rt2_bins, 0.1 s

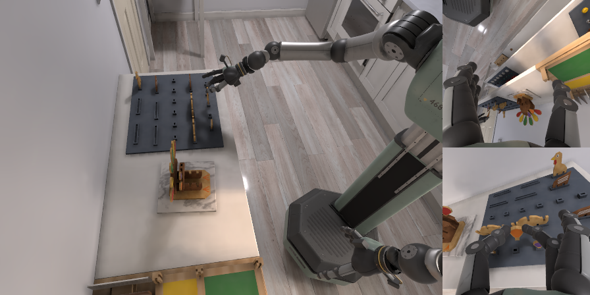R 451 -714 153, 83 -27 -49, -42 -87 -24, 18, tips 0 -19 145, 23 78 145, 0 17 146, -23 83 143. L 504 83 184, 10 -41 -91, 97 24 0, 126, tips 0 76 145, 23 -74 147, 0 -74 147, -23 -74 147. Base. Camera 909 57 954, -34 -48 -81, -85 53 4

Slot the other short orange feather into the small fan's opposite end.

0 138 139 129 135 125 128 248 128 128 128 128 128 128 128 128 128 128 128 128 128 128 128 128 128 128 0 128 128 128 128 128 128 128 128 128 128 128 128 128 128 128
